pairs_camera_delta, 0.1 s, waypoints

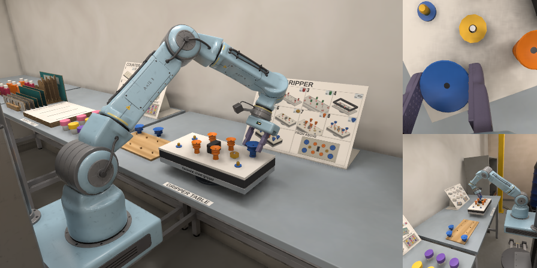R 148 28 974, -42 91 4, -61 -31 73, 46. Base. Camera 1370, -4 -93 -37

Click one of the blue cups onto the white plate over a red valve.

position x=+2 y=+2 z=-2 rotation rx=+0.0 ry=-0.1 rz=-0.4 grip=-13 | base forward=+0 left=-1 turn_left=+0.0
